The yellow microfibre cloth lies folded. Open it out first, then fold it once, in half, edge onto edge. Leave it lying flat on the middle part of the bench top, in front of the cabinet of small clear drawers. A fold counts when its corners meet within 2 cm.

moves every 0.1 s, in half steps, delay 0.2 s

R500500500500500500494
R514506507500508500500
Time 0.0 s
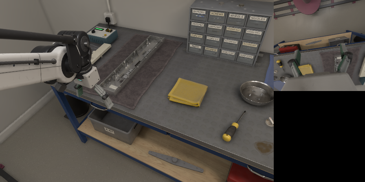C544 R444635380500600500414500551126e417516272

R537514518500518500489
R562524531500530500500
R581530541500540500491
R592534545500544500500
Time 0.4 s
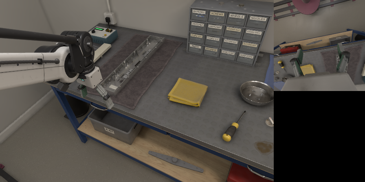C544 R449636383500600500418500558113e418516276

R597538548500548500491
R599538549500548500500
R599538549500548500491
R597538548500548497500
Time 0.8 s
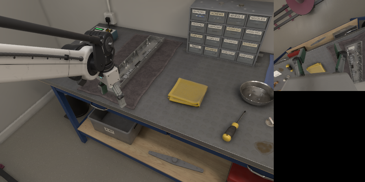C544 R464642390499600500436500577098e424519290

R597538548500548497491
R597538548500548497500
R599538549500548500491
R599538549500550500500
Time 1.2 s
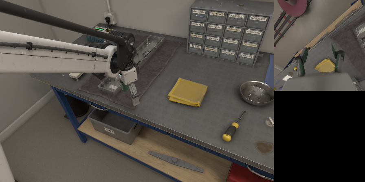C544 R480649398500600500459500591083e433523303

R599538549500550500491
R597538548502550499500
R597538548502548499491
R597538548502548499500
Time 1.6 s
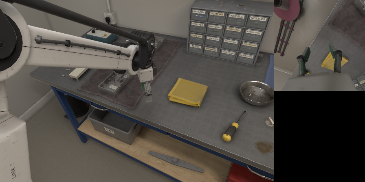C544 R496655406499600500486500599068e442530314

R599536549500548497491
R599536549499548498500
R599538549500548500492
R597538548502548499500
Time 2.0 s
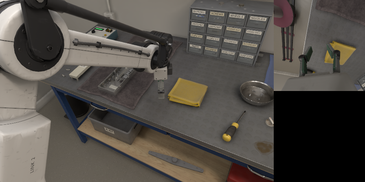C544 R512661413500600500514500599053e452538323

R596538546502548499494
R588534543502544499500
R578530538502538499500
R557522530502528499500
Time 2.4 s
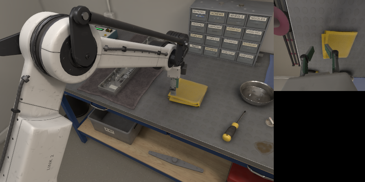C544 R528667421500600500540500592041e462548331

R534514515
hold
hold
hold
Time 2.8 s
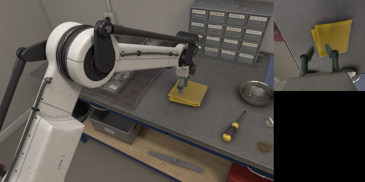C544 R536670424500600500551500586041e467554334

R498502501500500500494
R498522504
R497546508500500500491
R496568511
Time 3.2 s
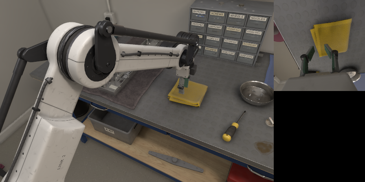C544 R536671424500600500551500586035e467554335

R496578511
R498574507
R497562503
R486540493
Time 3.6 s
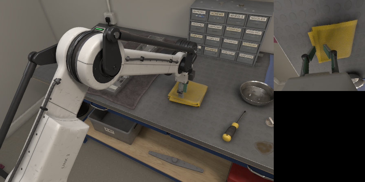C544 R535682426500600500551500586029e469560339

R471520485
R453506477
R440502470
R432502464
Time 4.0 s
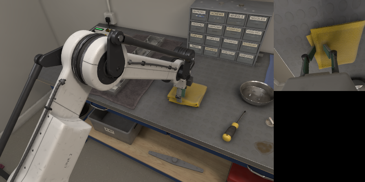C544 R531687424500600501551499586029e469560339

R427502462
R426502461498500501500
R426502461
R426502461
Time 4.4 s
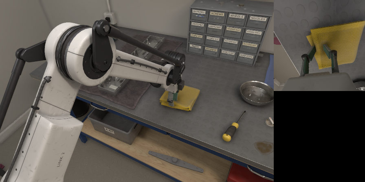C544 R520687419501600501551499586029e463553337

R429502464
R437502467
R448500474
R466496482
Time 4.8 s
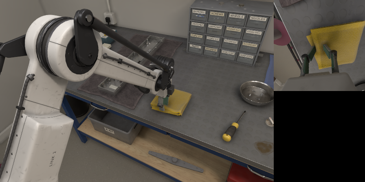C544 R509687413501600501551499586029e458548334

R482492492498500501490
R496494501
R504496507498500501490
R506500513498500501490
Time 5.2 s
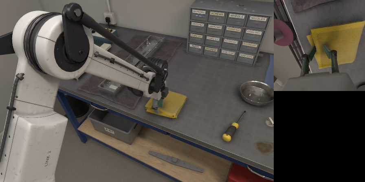C544 R504686411500600500551500586021e455546332

R507502515500500500491
R507502515500500500494
R509502513500500500495
hold
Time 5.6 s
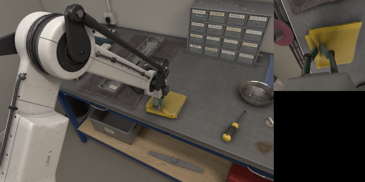C544 R505686413500600500551500586007e456547333

hold
hold
hold
R501488504
R504476507
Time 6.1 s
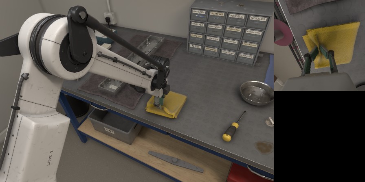C544 R506686414500600500551500586006e457548334

R506464510
R506460510
R504470507
hold
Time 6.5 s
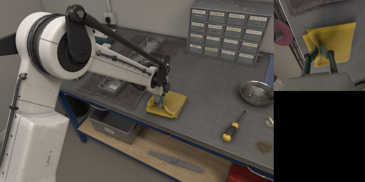C544 R507683415500600500551500586006e456546333

R501494502
hold
hold
R500500500
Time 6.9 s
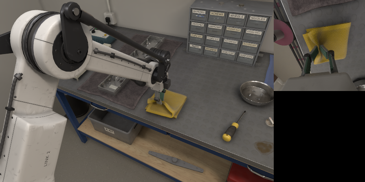C544 R507680416500600500551500586006e455545332

R505490509
R514470522
R527450543
R541436565
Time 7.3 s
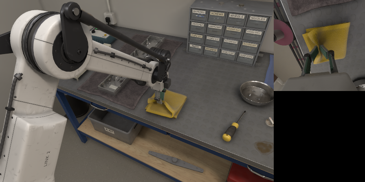C544 R508678417500600500551500586006e455545332

R552436584
R563444599
R569460610
R571478616
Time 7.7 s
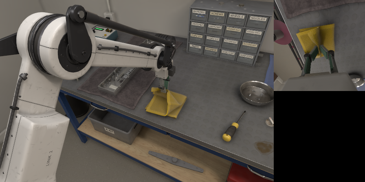C544 R516668429499600499551501586006e457549335

R574500619
R573518617
R570538611
R565558605
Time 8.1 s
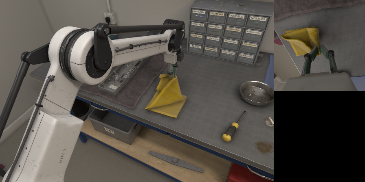C544 R528666448499600499551501586006e464565346

R556574592
R546588574503500497500
R533590553
R523582536505500496500
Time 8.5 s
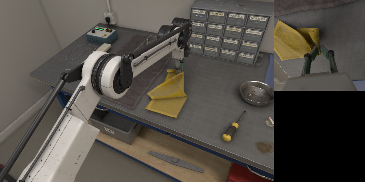C544 R538676463499600499551501586006e472591357

R514562522
R506538510
hold
hold
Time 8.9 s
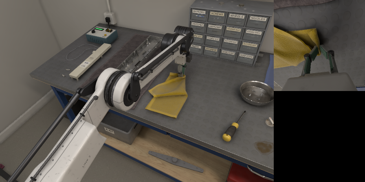C544 R541687468501600501551499586006e473604361

hold
hold
R500498500500500500513
R500494500500500500526
R503492503
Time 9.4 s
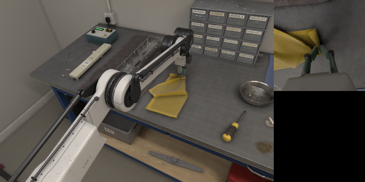C544 R541688468501600501551499586008e473605361

R504486507
R506472513503496500500
R505456515504490499500
R495450507502476499500
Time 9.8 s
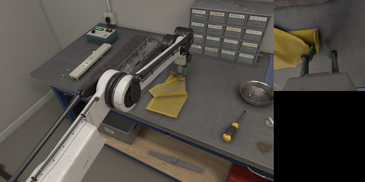C544 R541686469501600501551499586032e474606361

R487454498498464501500
R480464489497456500500
R476472484498452501500
R473478481500450500500
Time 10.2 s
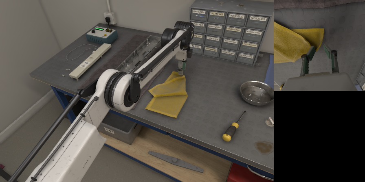C544 R541679470501600502539498592032e473602360

R473482481500450500500
R473488481500450500500
R473490481497452500500
R473492481497452500500
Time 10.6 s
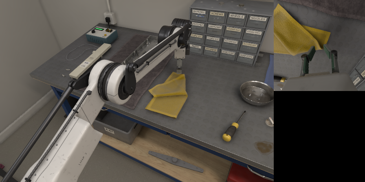C544 R536675467501600502511498599032e470590358

R473494481498450501497
R473496481500450500497
R473498481500450500500
R473500481500452500500
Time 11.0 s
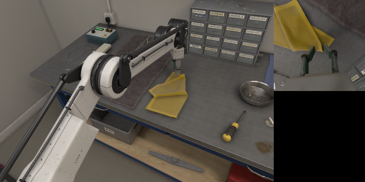C544 R532674464500600501483499599029e468583356

R473500481500452500500
R474500480500450500500
R474500480497450500500
R473502481497450500500
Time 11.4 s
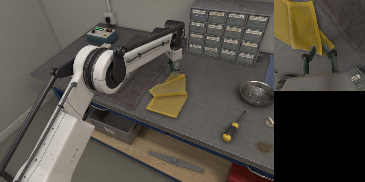C544 R527674461500600502457499590029e465577354

R473502481498452501500
R473502481500452500500
R474500480500452500500
R473502481500450500500
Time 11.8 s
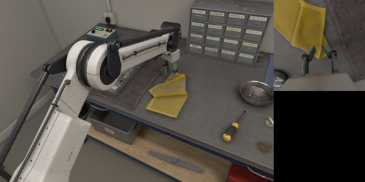C544 R523674458500600501433499575029e463572352

R473502481500450500500
R473502481500450500500
R473500481499450498500
R473502481497452500500
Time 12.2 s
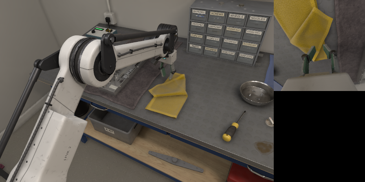C544 R519675455500600501415499553029e461568350

R473502481497452500500
R473502481498452501500
R474500480500450500500
R474500480500450500500
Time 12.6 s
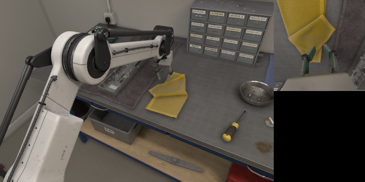C544 R514675452500600500404500528029e459564349

R473502481500450500500
R473502481500450500500
R473502481500452500500
R473502481500452500500
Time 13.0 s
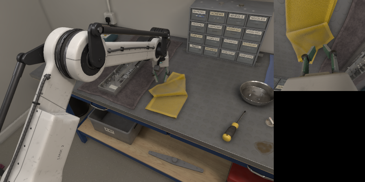C544 R510675449500600500400500500029e457560347

R474502483498454501500
R481500487498466501500
hold
hold
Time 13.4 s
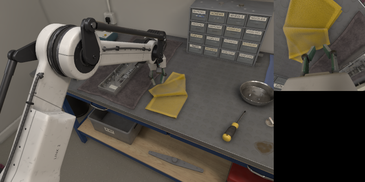C544 R506675446500600500404500473029e455557345

hold
hold
R489516496500496500500
R476534494500492500500
